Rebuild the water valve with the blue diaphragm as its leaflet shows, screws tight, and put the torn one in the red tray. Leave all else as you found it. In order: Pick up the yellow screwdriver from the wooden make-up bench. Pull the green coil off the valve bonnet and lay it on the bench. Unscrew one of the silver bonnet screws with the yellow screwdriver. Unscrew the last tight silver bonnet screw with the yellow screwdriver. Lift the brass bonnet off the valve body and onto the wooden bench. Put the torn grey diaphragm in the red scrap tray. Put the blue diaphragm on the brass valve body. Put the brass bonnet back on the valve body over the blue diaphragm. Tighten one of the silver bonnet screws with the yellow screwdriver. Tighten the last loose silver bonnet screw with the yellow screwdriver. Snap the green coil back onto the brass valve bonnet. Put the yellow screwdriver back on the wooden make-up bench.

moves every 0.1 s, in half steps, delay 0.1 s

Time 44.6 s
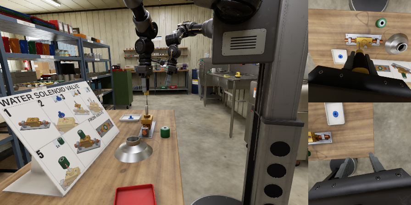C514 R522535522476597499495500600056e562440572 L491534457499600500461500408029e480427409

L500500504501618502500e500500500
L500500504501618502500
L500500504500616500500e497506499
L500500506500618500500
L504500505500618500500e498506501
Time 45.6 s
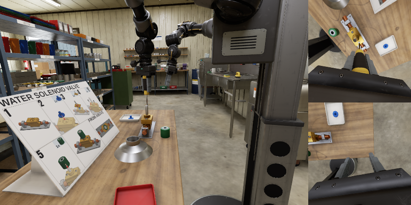C514 R522536522476597499495500600056e562440572 L492534460501600501442499581029e481426411

hold
hold
L500498500500500500500
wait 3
L499510498502498499500
L500518496504494499500
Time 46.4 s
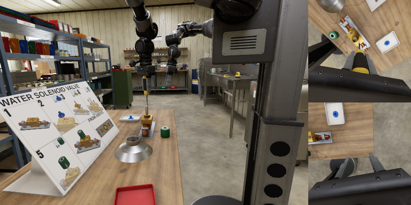C514 R522536522476597499495500600056e562440572 L492535460501600501446499584029e482425411

L500514496502488499500
L499506498500476500500
L497506499500440500500
L497506499499402498500
L497506499499382498500
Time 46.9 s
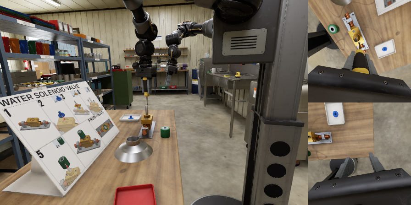C514 R522536522475597499495500600056e562440572 L492536459500600503421499562029e480428410

L499506496500380500500
L499506496500378500500
L499506496500380500500
L501506497499380498500e493526499
L501506497499378498500
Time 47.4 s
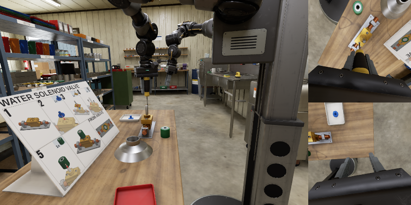C514 R522536522476597499495500600056e562440572 L491536459498600502410499457029e476435407

L501506497499378498500
L503504497499380498500
L503504497499380498500e496524501
L501504497499380498500e502504506
L503504497499380498500
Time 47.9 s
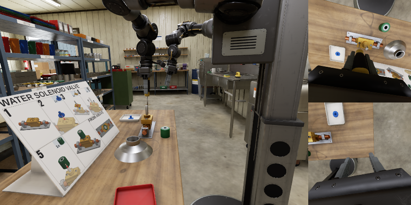C514 R522536522476597499495500600056e562440572 L491536458497600499498499400029e475441407

L504506499500378500500e501502504
L504506499499380498500e501500502
L502506499499380498500e501504502
L504504500499378498500e497506497
L503504501499378498500
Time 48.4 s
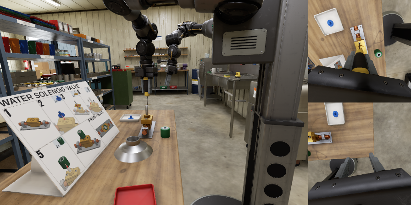C514 R522536522476597499495500600056e562440572 L492536458499600498589500454029e475441408

L503504501501378497500e495508493
L503504501501386497500e498500494
L503506501502428499500
hold
L500506500501496497500
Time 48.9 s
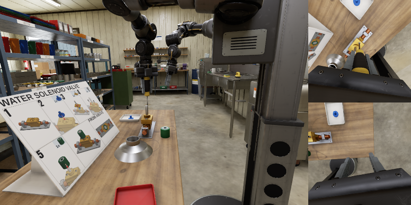C514 R522535522476597499495499600056e562440572 L492536458501600498592500538029e474442407

hold
L500502500
L500490500
L500478500500506500500
L499480498500548500500
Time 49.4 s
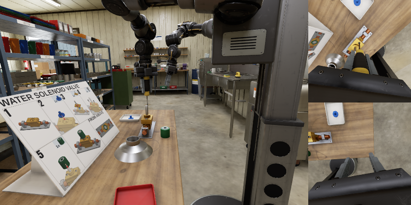C514 R522536522476597499495500600056e562440572 L492535458502600498592499538029e474442406

L501494497500592500500
L501500497500612500500e510472509
L499500498500618500500
L499500498500618500500e513472510
L500502500500618500500
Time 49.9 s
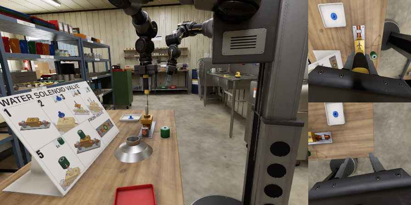C514 R522536522476597499495500600056e562440572 L492534458500600497588499453029e476435408

L498500501501616502500e514472509
L497500499501616502500
L497500499500618500500
L498500501500616500500e513474506
L498500501500618500500
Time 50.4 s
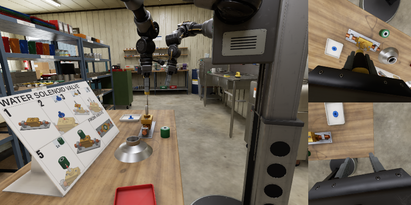C514 R522536522476597499495500600056e562440572 L491534458498600499499499400029e480429410

L500500500500618500500
L501500502502618499500e501492497
L501500502502618499500
L500500500500616500500e493506492
L500498500500618500500
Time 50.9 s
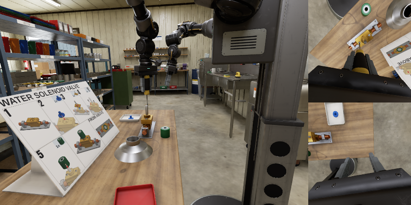C514 R522536522476597499495500600056e562440572 L491534458498600502411499454029e482424410

L501498502500620500500e496502495
L501500502500618500500
L503500501500618500500e500500500
L502500499500616500500e497504497
L502500499502616499500e497504499
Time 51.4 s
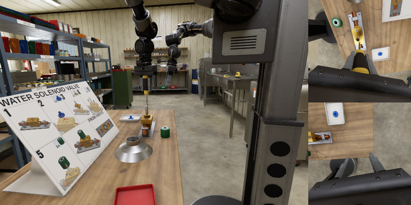C514 R522536522476597499495500600056e562440572 L492534459501600502419499558029e481425410

L502500499502610499500e500502500
L500498500500570500500
L500498500
L500498500500504500500
hold
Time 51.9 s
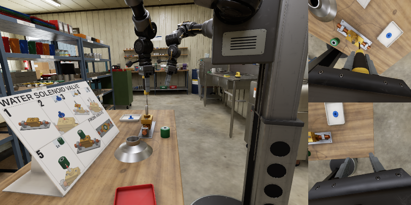C514 R522536522476597499495500600056e562440572 L492534459503600502470499595029e481425410

hold
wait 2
L502512499500502500500
L502522499
L501516497500496500500
L499508498500480500500
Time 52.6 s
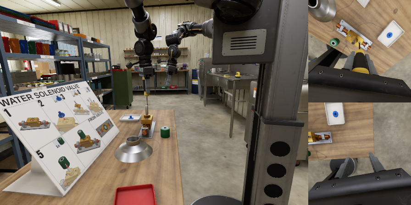C514 R522536522476597499495500600056e562440572 L492536459503600502471499596029e481426410

L499508498500440500500
L497508499500402500500
L497508499499384498500
L497508497499378498500
L499508496500378500500
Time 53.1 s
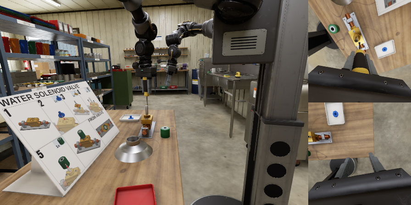C514 R522536522476597499495500600056e562440572 L492536459501600503420499560029e478430408

L499506496500378500500
L499506498500378500500e494524500
L499506498499380498500
L501506497500378500500
L501506497500380500500
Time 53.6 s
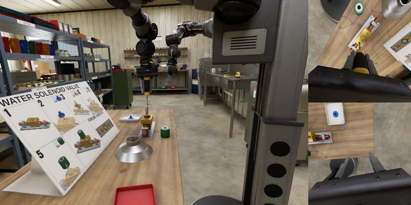C514 R522535522476597499495500600056e562440572 L491536459498600502411499454029e475437407

L499506498499380498500
L499506498499380498500e496522501
L501506497500378500500e502502506
L501506497500378500500
L502506499500378500500e501500504
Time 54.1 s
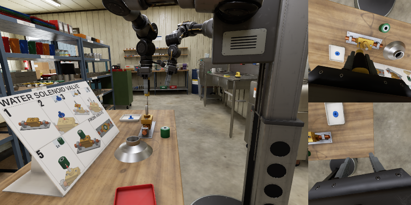C514 R522535522476597499495500600056e562440572 L491536458497600499501499400029e475441407

L500506500499380498500e501504504
L500506500499380498500e501500502
L502506499500378500500e501504502
L502506499500378500500e500502500
L502506499500386500500e499500498
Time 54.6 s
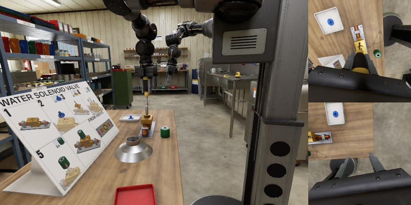C514 R522535522476597499495500600056e562440572 L492536458500600497590499457029e475441408

L500506500499428498500
L500506500499474498500
hold
hold
L502492499
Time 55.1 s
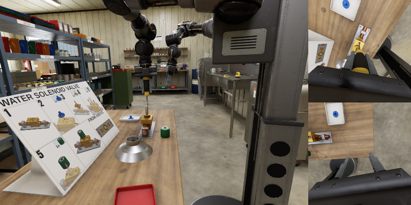C514 R522536522476597499495500600056e562440572 L492536458502600497600499510029e475441407

L502478499500508500500
L500480500500548500500
L499492498500592500500
L499500498500614500500e512470508
L500502500500616500500
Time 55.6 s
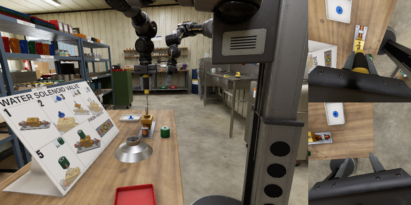C514 R522536522476597499495500600056e562440572 L492533458500600497597499475029e476437408

L500500500500618500500
L499500498500618500500
L499500498502618499500e510474504
L500500500502616499500
L500500500501618502500
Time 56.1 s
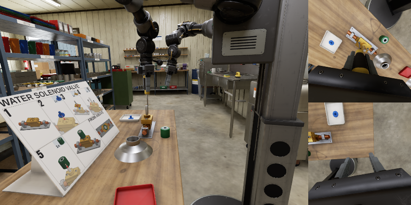C514 R522536522476597499495500600056e562440572 L492534458498600498523499403029e479431410

L500500500501616502500e513474506
L500498500500618500500
L500498500500618500500
L500500500500616500500e498498494
L498500501500618500500
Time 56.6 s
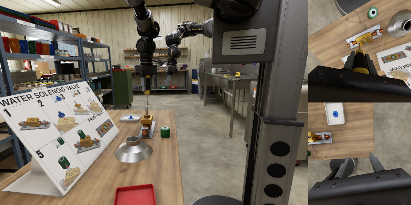C514 R522536522476597499495500600056e562440572 L492534458497600501424499435029e482424411

L498502501502616499500e494504491
L500500500502618499500
L502500499500620500500e493506494
L502498499500616500500
L502500499500616500500e497504499
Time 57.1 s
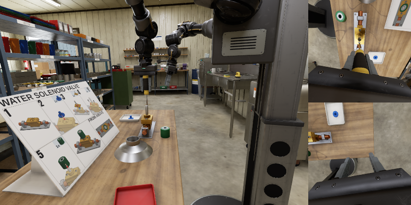C514 R522535522476597499495500600056e562440572 L491534459500600503407499538029e481424409

L500500500500618500500
L500500500500616500500e501504502
L500498500500610500500
L500498500500570500500e501500504
L500498500
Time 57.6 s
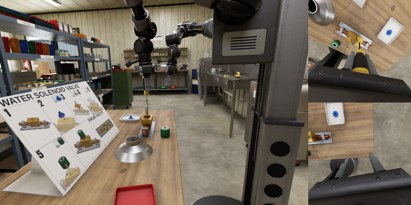C514 R522536522476597499495500600056e562440572 L492534459503600501488499599029e481425410

L501500497500504500500
hold
L500500500
hold
hold
hold
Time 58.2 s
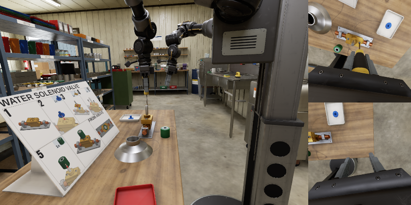C514 R522536522476597499495500600056e562440572 L492534459503600501500499600029e481425410

L501510502500496500500
L501518502500492500500
L501514502500488500500
L501506502500478500500
L500506500500442500500
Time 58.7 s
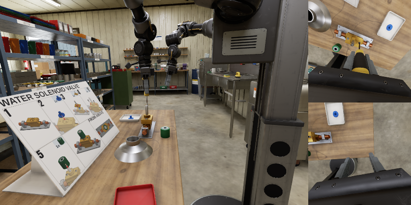C514 R522535522476597499495499600056e562440572 L492536459503600501492499600029e481427410

L500506500502406499500
L499506498502390499500
L499506498502386499500
L499506498502384499500e487524490
L500506500500384500500
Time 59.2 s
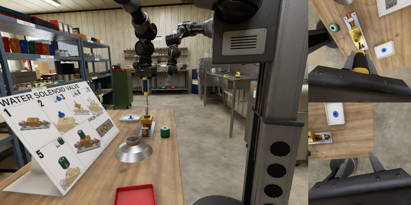C514 R522536522476597499495500600056e562440572 L492536459501600503418499558029e477432408

L500506500500384500500
L500504500500386500500
L499504498502384499500
L499504498502384499500
L499504498502384499500e496524500
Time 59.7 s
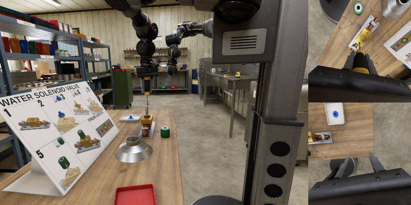C514 R522536522476597499495500600056e562440572 L492536459497600502410499457029e475438407

L500504500502384499500
L502504499500386500500e500514504
R500500500 L502504499499386498500e502502506
L502504499501384497500e501504504
L502504499500384500500e501498504
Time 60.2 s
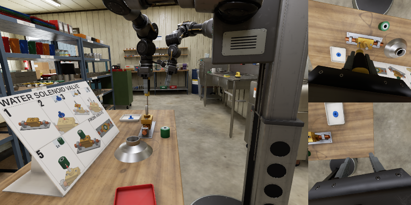C514 R522536522476597499495500600056e562440572 L492536458497600499494499400029e475441407

L502504499500386500500
L502506499499384498500e501500502
L500506500501384497500e499502498
L502506499499386498500e497510497
L502506499500386500500e500502500
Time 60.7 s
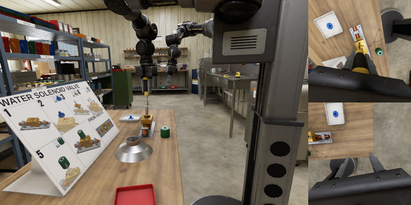C514 R522536522476597499495500600056e562440572 L492536458499600497584499446029e475441408

L502506499500386500500
L500506500499384498500e495506493
L500504500501392497500e494506491
L500504500502432499500
hold
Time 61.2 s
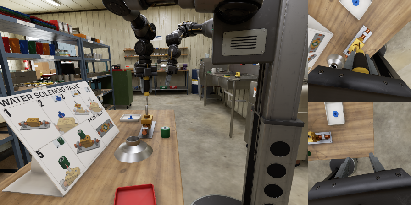C514 R522536522476597499495500600056e562440572 L492536459502600498591499541029e474442407

hold
hold
L501490502
L501478502500508500500
L500480500500548500500
L501492497500592500500e509472505
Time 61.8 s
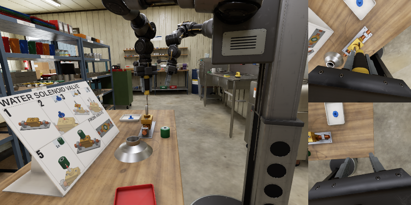C514 R522536522476597499495500600056e562440572 L492534459502600498590499543029e474441406

L501498497500614500500e513470512
L501500497500616500500
L500502500500616500500e516468513
L500502500500616500500
L499498498500616500500
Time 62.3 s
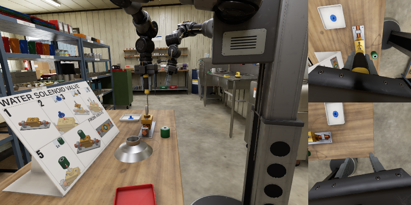C514 R522536522476597499495500600056e562440572 L492533458500600497586499449029e477433409

L499498498500616500500
L497500499500618500500e514474507
L500502500500620500500
L501500502502618499500
L501500502502616499500
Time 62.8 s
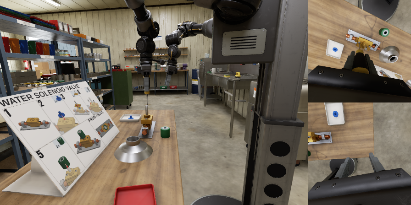C514 R522536522476597499495500600056e562440572 L492534458498600499495499400029e481427411

L500500500501618502500e500492496
L500500500501618502500
L497500499500618500500e494500490
L498500501500618500500
L500500500500620500500e494502491
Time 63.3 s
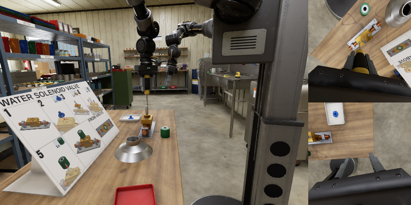C514 R522536522476597499495500600056e562440572 L491534458498600502409499458029e482424410

L500498500500618500500
L502498499500618500500e496500495
L502498499500618500500e496502495
L502500499500618500500e497504497
L500500500500610500500e497504499
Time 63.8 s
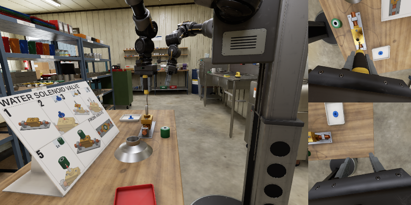C514 R522536522476597499495500600056e562440572 L492534459501600503421499561029e481424409

L500500500500570500500
hold
L502500499500504500500
hold
L500498500
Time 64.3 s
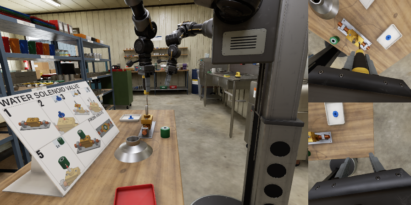C514 R522536522476597499495500600056e562440572 L492534459502600502463499593029e481425409

hold
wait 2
L502510499500504500500
L501520497500506500500
L502516499500498500500
L500506500500480500500
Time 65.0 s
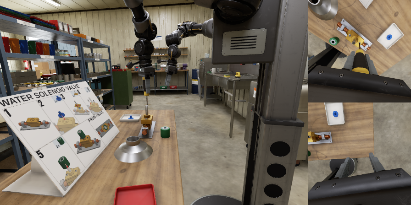C514 R522536522476597499495500600056e562440572 L492536459502600502465499594029e480426410

L500506500500440500500
L500506500500402500500
L500504500500382500500
L500504500502378499500
L499504498502378499500e488526492
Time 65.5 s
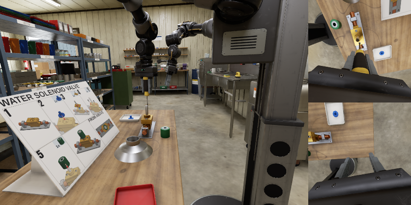C514 R522536522476597499495500600056e562440572 L492536459500600502411499545029e478430408

L499504498502380499500
L499504498499378498500
L499504498499378498500
L501504497499378498500e494526500
L501504497500380500500
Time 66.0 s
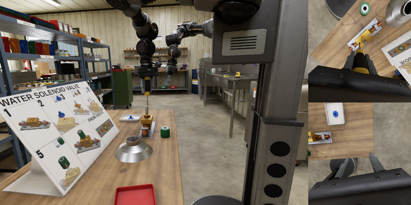C514 R522536522476597499495500600056e562440572 L492536459498600502420499440029e475437407

L502504499499378498500
L502504499499378498500e500518504
L502504499499378498500e501502504
L502504499499378498500
L502504499499380498500e501502504
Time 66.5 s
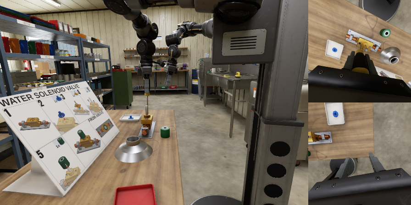C514 R522536522476597499495500600056e562440572 L492536459498600499518499402029e475441407

L502504499499380498500e501502502
L502504499499378498500e500500500
L502504499500378500500e497506497
L502504499500378500500e493512492
L502504499501388497500e499504496
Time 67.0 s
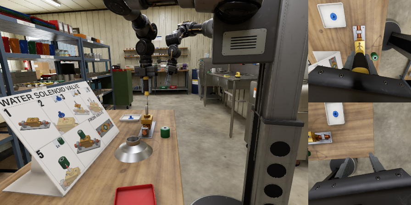C514 R522535522476597499495500600056e562440572 L492536459500600497596500473029e475441408

L500504500501428497500
hold
hold
hold
L502490499
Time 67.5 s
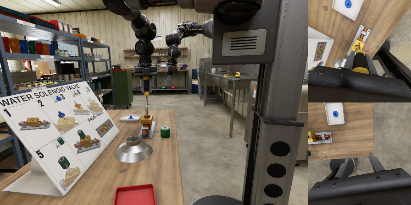C514 R522536522476597499495500600056e562440572 L492536459501600498599499515029e475441407

L502478499500506500500
L502480499500546500500
L502490499500592500500e513466510
L500498500500614500500
L500500500500618500500
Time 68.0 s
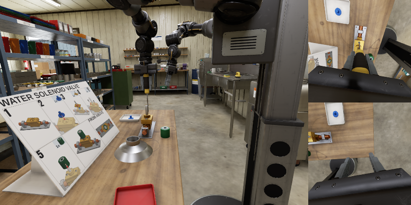C514 R522535522476597499495500600056e562440572 L492533458500600498596499471029e476436407

L500502500500618500500
L497500499500618500500e514470509
L499500498500616500500
L502498499500616500500
L502500499500618500500
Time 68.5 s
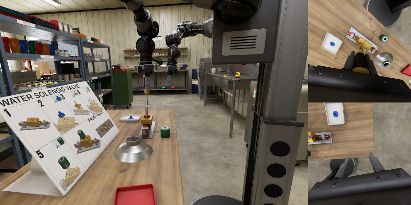C514 R522536522476597499495500600056e562440572 L492533458498600498518499402029e479429410

L498500501502618499500e513476506
L498500501502618499500
L500500500500616500500e504488499
L502500499500616500500
L500500500502618499500e498496494
